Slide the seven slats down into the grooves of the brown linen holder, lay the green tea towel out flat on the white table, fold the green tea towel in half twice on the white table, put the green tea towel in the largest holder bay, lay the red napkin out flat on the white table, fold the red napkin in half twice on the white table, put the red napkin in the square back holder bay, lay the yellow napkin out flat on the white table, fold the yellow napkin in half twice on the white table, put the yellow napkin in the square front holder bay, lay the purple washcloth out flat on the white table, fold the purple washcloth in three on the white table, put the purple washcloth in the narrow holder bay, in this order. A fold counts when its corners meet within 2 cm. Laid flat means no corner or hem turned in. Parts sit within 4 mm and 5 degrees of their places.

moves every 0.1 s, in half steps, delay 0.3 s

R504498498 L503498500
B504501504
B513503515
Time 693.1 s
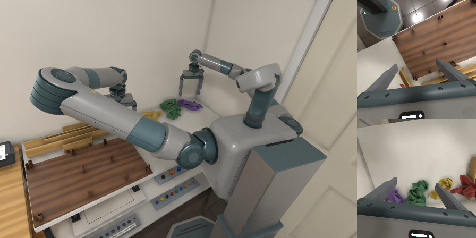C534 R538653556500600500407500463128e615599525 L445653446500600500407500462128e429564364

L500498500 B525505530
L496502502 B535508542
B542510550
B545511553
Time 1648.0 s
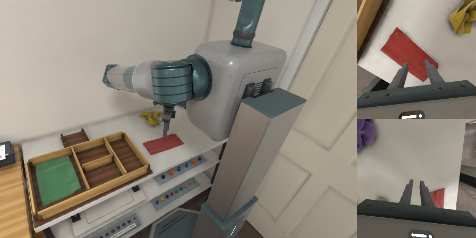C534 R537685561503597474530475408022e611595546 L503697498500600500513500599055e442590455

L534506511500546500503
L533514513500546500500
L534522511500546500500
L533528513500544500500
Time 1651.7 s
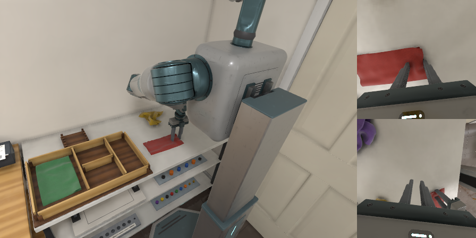C534 R537685561503597474530475408022e611595546 L521715506498600499583502556044e466602463

L495504494500500500497
L493504492
L495504494499500502497
L495504494
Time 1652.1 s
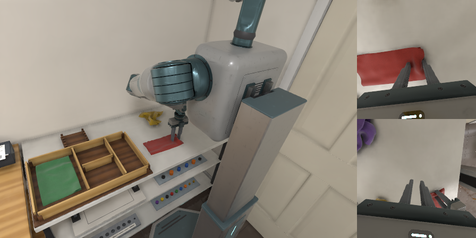C534 R537685561503597474530475408022e611595546 L520715506498600499583502556037e465602462

L496504495
L495504494500500500497
hold
hold
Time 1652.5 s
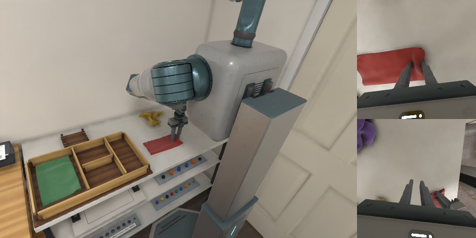C534 R537685561503597474530475408022e611595546 L520715505497600499583503556034e465602462

L496504495500500500503
hold
hold
hold
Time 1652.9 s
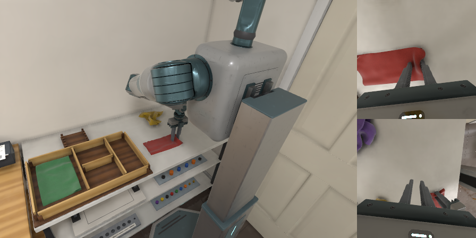C534 R537685561503597474530475408022e611595546 L519715505498600499583503556030e464602462

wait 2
L498504496500500500497
hold
L496504495500502503497
hold
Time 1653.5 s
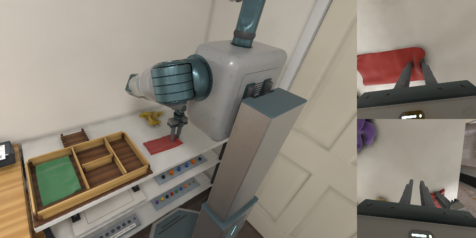C534 R537685561503597474530475408022e611595546 L519715505498600499583503556033e464602462

L496506492500502503497
hold
L494508491499500502497
L493508490
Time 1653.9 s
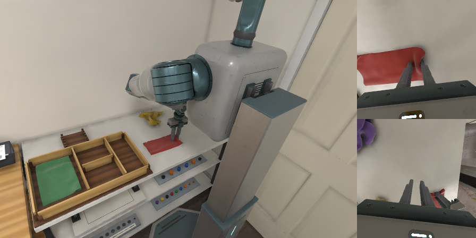C534 R537685561503597474530475408022e611595546 L519715505497600499583504555027e465602462

L493508490498500503500
L491508488498500503497
L490508490498502503496
L488508489498502503496
